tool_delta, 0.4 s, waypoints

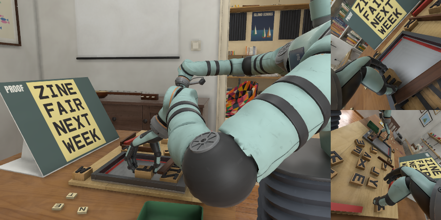R 51 191 1068, 0 100 0, -61 0 -79, 52, tips 13 7 105, 18 71 105, 3 71 105. L -54 262 621, 0 100 0, 96 0 -27, 39, tips 13 -12 104, 18 -64 105, 4 -64 105. Base. Camera 313, 0 17 99, 100 0 0

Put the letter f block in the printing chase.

R500500500t500500500i500500500m500500500 L498500511500500500486t500485497i500509498m500505499 B500500500
